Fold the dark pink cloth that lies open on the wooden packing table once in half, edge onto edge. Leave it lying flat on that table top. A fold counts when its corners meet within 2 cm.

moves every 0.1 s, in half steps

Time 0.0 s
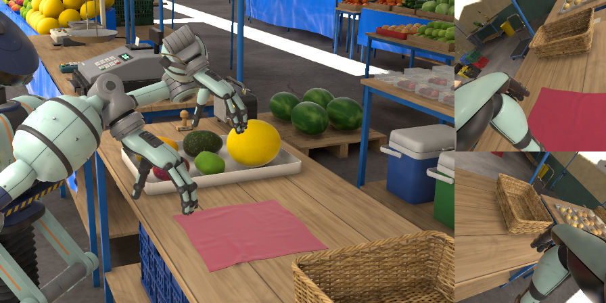C519 R470614505501600500592499461096t515488623i521606624m504606625r487607622e391605466 L493606597501600500408501539096t515512623i521394624m504394625r487393622e462599679

R497500502 L497500502
R510502517500496500500t500503501i500497501m500496500r500496500 L499502505500498500500t500497501i500503501m500504500r500504500
R532506539500492500500t500507501i500493501m500493500r500493500 L502506515500496500500t500493501i500507501m500507500r500507500
R550510559500486500500t500510501i500490501m500490500r500491500 L505512525500494500500t500490501i500510501m500510500r500510500
R560514572500480500500t500511500i500490500m500490500r500490500 L507518528500490500500t500490500i500510500m500510500r500510500
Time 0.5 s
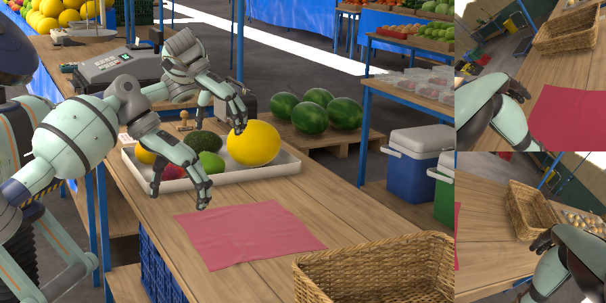C519 R479616514500600500595500469084t515497624i521596626m504597625r488598622e397605470 L494608601501600500406501535085t515503624i521404626m504403625r488402622e461600681

R562518575500476500500t500510500i500491500m500489500r500490500 L507522528500488500500t500490500i500509500m500511500r500510500
R560520572500474500500t500510500i500490500m500489500r500489500 L506526527500486500500t500490500i500510500m500511500r500510500
R559524570501472497500t500510500i500490500m500489500r500489500 L505528525500484500500t500489500i500510500m500511500r500511500
R560528572501470497500t500511500i500489500m500490500r500489500 L506530527500482500500t500489500i500511500m500510500r500511500
R560530572502470499500t500511500i500490500m500490500r500490500 L506536527500480500500t500489500i500510500m500510500r500511500
